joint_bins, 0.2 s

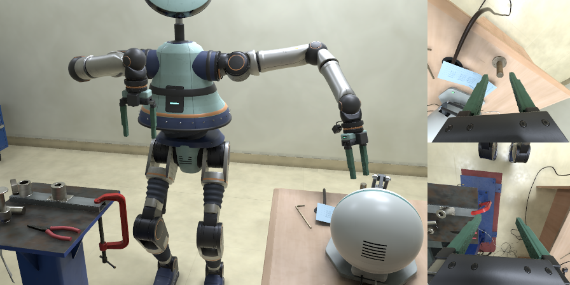R joints 95 9 -80 75 -88 102 -114, 474 -13 990, 0 0 -100, 0 100 0, 80. L joints 29 105 -61 84 99 -43 25, 321 680 843, 26 22 -94, -64 76 -1, 48. Torso joints 304. Camera 1580 447 1406, -92 -19 -36, -20 98 0

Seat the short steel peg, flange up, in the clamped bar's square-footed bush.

128 128 128 128 128 128 128 255 128 127 127 127 128 129 128 153 128
